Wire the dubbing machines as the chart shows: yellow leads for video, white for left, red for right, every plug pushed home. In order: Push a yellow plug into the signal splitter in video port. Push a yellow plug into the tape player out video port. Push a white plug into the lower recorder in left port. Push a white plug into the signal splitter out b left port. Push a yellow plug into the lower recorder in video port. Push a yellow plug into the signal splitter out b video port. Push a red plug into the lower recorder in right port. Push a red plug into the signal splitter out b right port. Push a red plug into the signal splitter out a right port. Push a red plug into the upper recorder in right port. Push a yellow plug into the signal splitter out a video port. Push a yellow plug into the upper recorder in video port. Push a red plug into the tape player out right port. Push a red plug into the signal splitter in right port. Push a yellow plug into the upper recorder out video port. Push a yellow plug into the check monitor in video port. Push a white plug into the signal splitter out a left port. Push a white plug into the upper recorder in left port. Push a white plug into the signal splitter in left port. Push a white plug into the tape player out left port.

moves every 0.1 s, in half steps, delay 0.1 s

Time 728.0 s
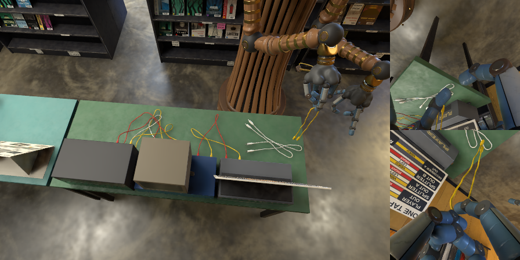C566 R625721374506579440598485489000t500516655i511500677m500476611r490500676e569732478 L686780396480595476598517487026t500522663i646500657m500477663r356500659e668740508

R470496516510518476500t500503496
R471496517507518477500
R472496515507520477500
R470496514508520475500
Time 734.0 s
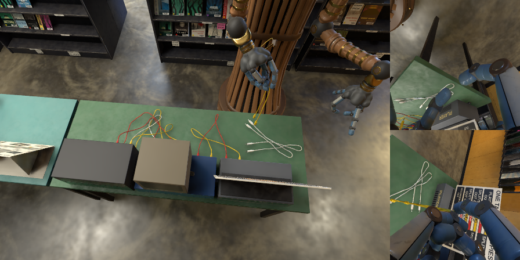C566 R577718397554559440454461420000t500517652i511500677m500476611r490501676e554740521 L686780396480595476598517487026t500522663i646500657m500477663r356500659e668740508

Rt500502499
hold
Rt500502499
Rt500502499
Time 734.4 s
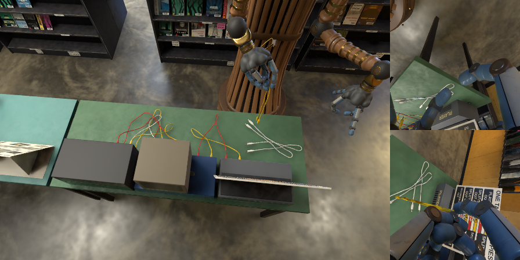C566 R577718397554559440454461420000t500517653i511500677m500476611r490501676e554740521 L686780396480595476598517487026t500522663i646500657m500477663r356500659e668740508

Rt500502500
Rt500502500
Rt500503498
Rt500504495
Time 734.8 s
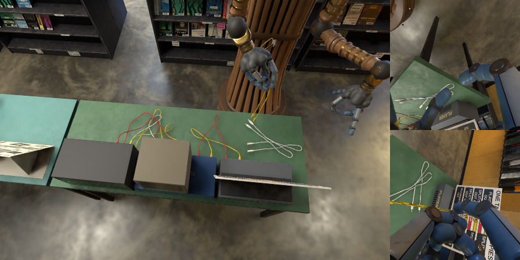C566 R577718397554559440454461420000t500515656i511500677m500476611r490501676e554740521 L686780396480595476598517487026t500522663i646500657m500477663r356500659e668740508

hold
Rt500504494
hold
hold
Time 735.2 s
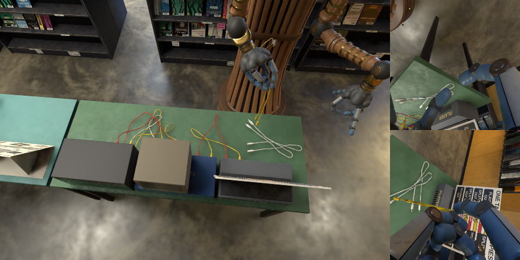C566 R577718397554559440454461420000t500517653i511500677m500476611r490501676e554740521 L686780396480595476598517487026t500522663i646500657m500477663r356500659e668740508

hold
Rt500502498
Rt500502499
hold
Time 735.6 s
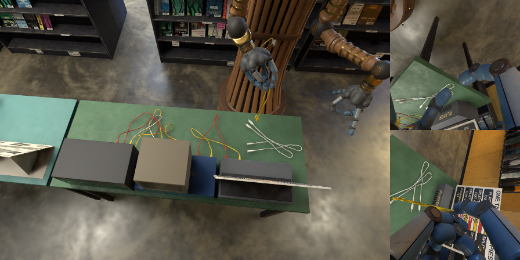C566 R577718397554559440454461420000t500517652i511500677m500476611r490501676e554740521 L686780396480595476598517487026t500522663i646500657m500477663r356500659e668740508

Rt500502499
Rt500502499
Rt500502500
Rt500502500
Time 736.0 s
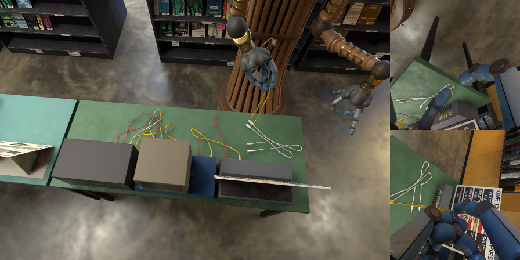C566 R577718397554559440454461420000t500517654i511500677m500475611r490501676e554740521 L686780396480595476598517487026t500522663i646500657m500477663r356500659e668740508

B500498500
Rt500504495 B500493500
B500486500
Rt500504494 B500480500
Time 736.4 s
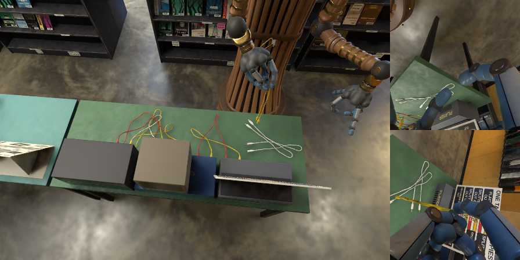C566 R577718397554559440454461420000t500515656i511500677m500476611r490501676e552740521 L685780396480595476598517487026t500522663i646500657m500477663r356500659e666740508

B500475500
B500470500
B500465500
B500460501
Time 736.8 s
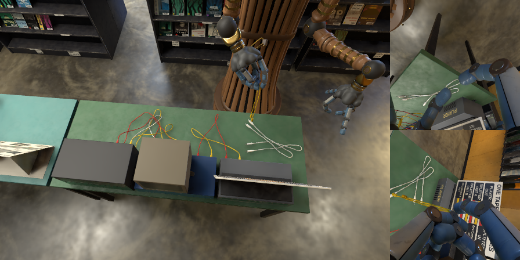C566 R565718398554559440453461420000t500517652i511500677m500476611r490501676e542740522 L674780397480595476598517486026t500522663i646500657m500477663r356500659e656740510

Rt500502498 B500455501
Rt500502499 B500451500
B500447500
Rt500502500 B500444500
